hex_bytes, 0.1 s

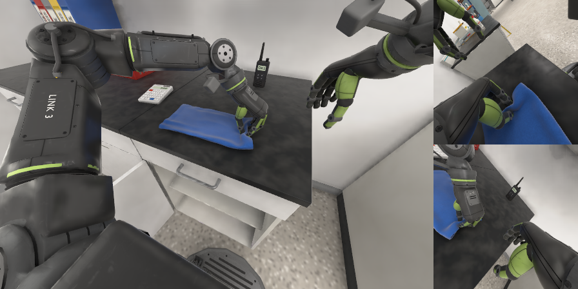R 235 180 283, -1 100 1, 5 -1 100, 62, tips 15 8 124, 21 85 126, 4 85 125, -13 86 122, -27 88 109. L 99 297 348, -1 100 0, -93 -1 38, 4, tips 15 -30 124, 23 -49 125, 2 -48 125, -13 -47 122, -27 -48 109. Camera 1195, 0 71 70, 100 0 0

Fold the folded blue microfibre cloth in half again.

7FF8008008008008005A48008008008008008008008008008008008008008008008008067F1800800800FFF800800800800800800800800800800800800800800800
